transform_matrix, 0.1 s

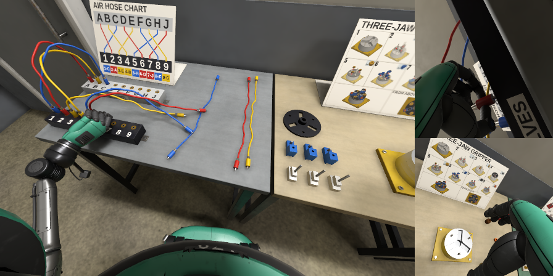R 297 -500 422, 1 0 -100, 86 -51 1, 96, tips 15 -12 123, 21 106 124, 4 106 125, -13 107 122, -28 104 102. L 479 424 78, 92 38 -5, -38 91 -16, 3, tips 18 -33 107, 19 -57 107, 7 -45 63, -10 -43 56, -23 -42 51. Base. Head 5 48. Camera 127 7 474, 57 6 -82, 8 -100 -1
right matrix: 0.507 0.862 0.007 0.297 0.862 -0.507 0.000 -0.500 0.004 0.006 -1.000 0.422; gripper: 0.096; thumb: 0.015 -0.012 0.123; index: 0.021 0.106 0.124; middle: 0.004 0.106 0.125; ring: -0.013 0.107 0.122; little: -0.028 0.104 0.102
left matrix: 0.015 -0.381 0.925 0.479 -0.162 0.911 0.378 0.424 -0.987 -0.155 -0.048 0.078; gripper: 0.003; thumb: 0.018 -0.033 0.107; index: 0.019 -0.057 0.107; middle: 0.007 -0.045 0.063; ring: -0.010 -0.043 0.056; little: -0.023 -0.042 0.051
base: 0.000 0.000 0.000
head: 0.083 0.842

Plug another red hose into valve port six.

right matrix: 0.507 0.862 0.007 0.296 0.862 -0.507 0.000 -0.500 0.004 0.006 -1.000 0.422
left matrix: 0.014 -0.380 0.925 0.479 -0.162 0.912 0.378 0.423 -0.987 -0.155 -0.049 0.078; gripper: 0.000; thumb: 0.020 -0.043 0.102; index: 0.021 -0.046 0.101; little: -0.022 -0.042 0.050
head: 0.083 0.840
